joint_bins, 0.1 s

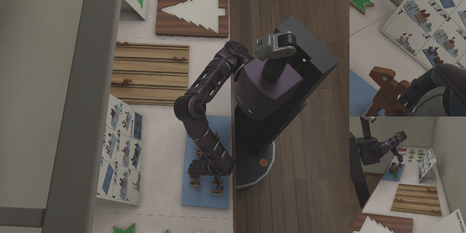R joints 108 -14 -125 99 85 -81 154, 421 81 97, -1 1 -100, 72 -70 -1, 4, tips 12 30 104, 20 46 105, 5 47 105, -9 36 48, -18 35 43. Torso joints 655. Base. Camera 668 256 1485, -22 -29 -93, -80 60 0

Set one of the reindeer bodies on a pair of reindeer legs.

128 129 128 130 126 129 131 0 128 128 128 128 128 128 128 128 128 128 128 129 129 128 129 128 128 128 128
